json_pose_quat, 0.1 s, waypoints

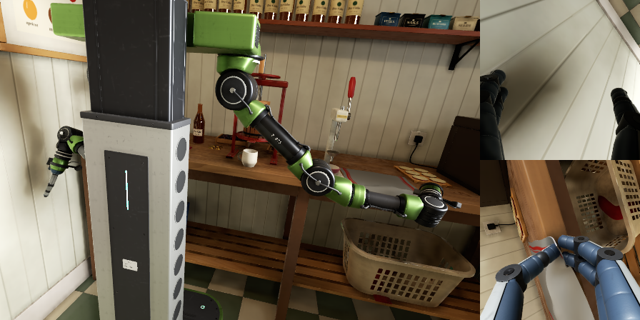R 264 -953 908, 79 -39 -47, -42 21 -88, 0, tips 0 -7 144, 12 6 145, -12 6 145. L 136 600 778, 9 61 -79, -75 -48 -46, 126, tips 0 75 145, 12 -74 147, -12 -74 147. Camera -713 -379 1263, 94 15 -29, 19 -98 10
{"right": {"position": [0.264, -0.953, 0.908], "rotation": [0.269, -0.452, 0.729, -0.437], "gripper": 0.000, "thumb": [0.000, -0.007, 0.144], "index": [0.012, 0.006, 0.145], "middle": [-0.012, 0.006, 0.145]}, "left": {"position": [0.136, 0.600, 0.778], "rotation": [0.313, -0.855, 0.402, 0.092], "gripper": 0.126, "thumb": [0.000, 0.075, 0.145], "index": [0.012, -0.074, 0.147], "middle": [-0.012, -0.074, 0.147]}}

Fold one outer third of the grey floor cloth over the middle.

{"right": {"position": [0.263, -0.960, 0.908], "rotation": [0.266, -0.455, 0.733, -0.431], "thumb": [0.000, -0.006, 0.144], "index": [0.012, 0.005, 0.145], "middle": [-0.012, 0.004, 0.145]}, "left": {"position": [0.137, 0.600, 0.778], "rotation": [0.312, -0.853, 0.408, 0.089]}}
